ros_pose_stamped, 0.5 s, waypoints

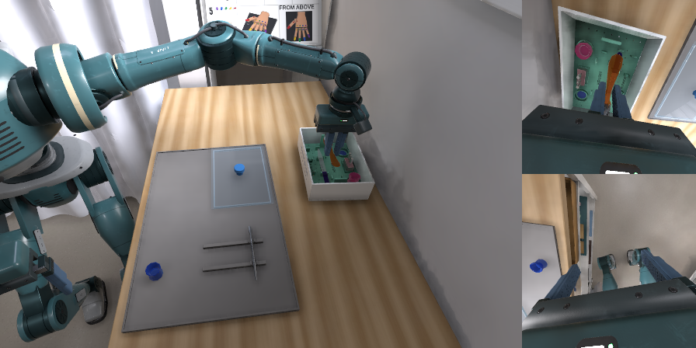R 413 54 92, 0 0 -100, 0 -100 0, 110. L 334 722 88, -1 -1 -100, -43 -90 1, 13. Base. Camera 737 306 565, -62 33 -72, 46 89 1
right_pose: {position: {x: 0.4131, y: 0.0537, z: 0.0916}, orientation: {x: -1.000, y: 0.000, z: 0.000, w: 0.000}}
right_gripper: {position: 0.1100}
left_pose: {position: {x: 0.3336, y: 0.7222, z: 0.0878}, orientation: {x: 0.975, y: -0.222, z: -0.003, w: 0.005}}
left_gripper: {position: 0.0135}
base: {forward: 0.0000, left: 0.0000, turn_left: 0.000}

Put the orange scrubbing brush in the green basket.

right_pose: {position: {x: 0.4131, y: 0.0536, z: 0.0922}, orientation: {x: -1.000, y: 0.000, z: 0.000, w: 0.000}}
left_pose: {position: {x: 0.3313, y: 0.7482, z: 0.0898}, orientation: {x: 0.975, y: -0.223, z: -0.001, w: 0.000}}
left_gripper: {position: 0.0071}
base: {forward: 0.0000, left: -0.0001, turn_left: 0.000}
